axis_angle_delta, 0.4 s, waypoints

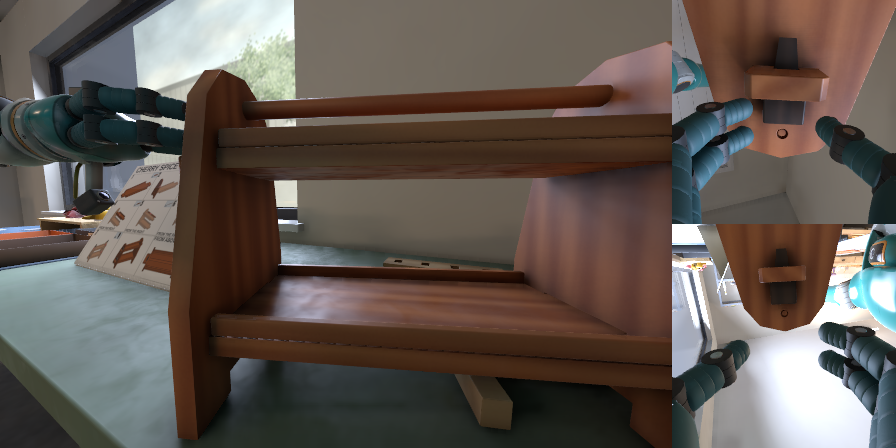R 436 -281 243, -15 99 -7, -99 -15 0, 50, tips 0 -34 146, 12 33 147, -12 34 147. L 363 206 224, 15 -99 -5, 99 15 0, 46, tips 0 32 145, 12 -31 147, -12 -31 147. Base. Head 14 6. Camera 177 23 160, 96 25 -10, 25 -97 0

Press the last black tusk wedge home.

right position: 0.0 0.1 -0.1; gripper: 5.1; thumb: 0.0 -0.1 0.0; index: 0.0 0.0 0.0; middle: 0.0 0.0 0.0
left position: 0.2 -0.8 -0.1; gripper: 4.6; thumb: 0.0 0.0 0.0; index: 0.0 0.0 0.0; middle: 0.0 0.0 0.0
base: 0.1 0.0 0.0
